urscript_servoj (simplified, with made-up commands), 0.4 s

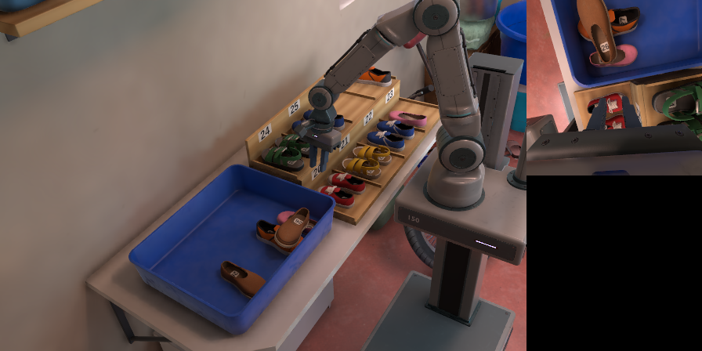R joints 64 8 -6 129 12 37 -73, 218 -347 178, 14 -6 -99, -10 -99 5, 25. Torso joints 609. Base. Camera 1201 318 1076, -59 -53 -61, -59 80 -12
servoj([1.1140, 0.1405, -0.1008, 2.2537, 0.2124, 0.6505, -1.2779])
rq_move(197)
set_torso([0.609])
set_base([0.000, 0.000, 0.0000])

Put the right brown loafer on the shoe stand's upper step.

servoj([0.9672, 0.2318, -0.0047, 2.2011, 0.1847, 0.5747, -1.2215])
set_base([0.000, 0.000, -0.0001])
